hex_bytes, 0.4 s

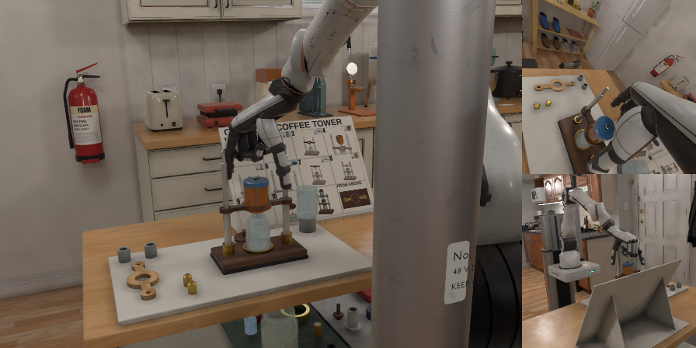R -22 264 1005, 0 100 1, -82 -1 57, 92, tips 22 -10 176, 22 145 177, 9 61 105, -14 57 94, -30 56 84. Camera 466, -1 25 97, 100 4 0

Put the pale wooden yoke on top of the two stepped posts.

8E38AC6197FD8037E58E28038D5805801731808800800800800800800800800800
